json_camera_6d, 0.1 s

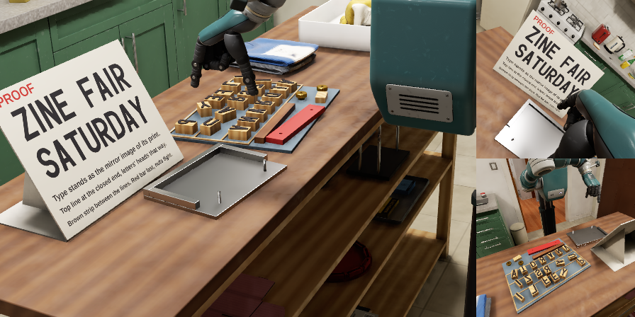R -25 -125 1330, 5 91 41, -88 -16 45, 67, tips 15 -9 124, 15 102 125, 6 44 74, -10 40 66, -21 39 60. Base. Camera 664, -5 -91 -41
{"arm": {"position": [-0.025, -0.125, 1.330], "rotation": [-0.476, 0.384, -0.792, -0.878, -0.159, 0.451], "gripper": 0.067, "thumb": [0.015, -0.009, 0.124], "index": [0.015, 0.102, 0.125], "middle": [0.006, 0.044, 0.074], "ring": [-0.010, 0.040, 0.066], "little": [-0.021, 0.039, 0.060]}, "base": [0.000, 0.000, 0.000]}

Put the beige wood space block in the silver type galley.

{"arm": {"position": [-0.028, -0.128, 1.368], "rotation": [-0.460, 0.386, -0.799, -0.887, -0.152, 0.437], "gripper": 0.065, "thumb": [0.015, -0.007, 0.124], "index": [0.015, 0.101, 0.125], "middle": [0.006, 0.043, 0.074], "ring": [-0.010, 0.040, 0.065], "little": [-0.020, 0.039, 0.060]}, "base": [0.000, 0.000, 0.000]}
